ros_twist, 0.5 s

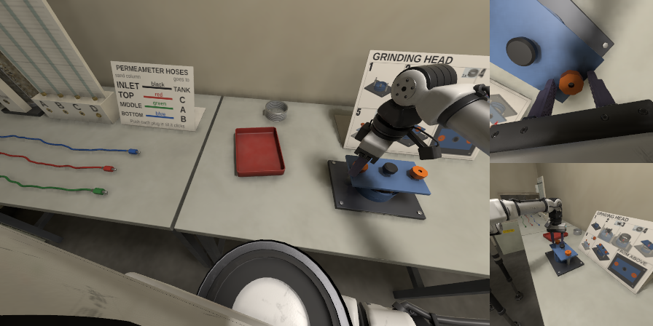R 622 -179 95, 0 0 -100, -87 50 0, 50. Base. Camera 242 22 490, 59 18 -78, 29 -96 0

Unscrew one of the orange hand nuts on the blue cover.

twist: {linear: {x: 0.000, y: 0.000, z: 0.000}, angular: {x: 0.00, y: 0.00, z: 0.00}}
gripper: {position: 0.000}
cmd_vel: {linear: {x: 0.000, y: 0.000}, angular: {z: 0.000}}
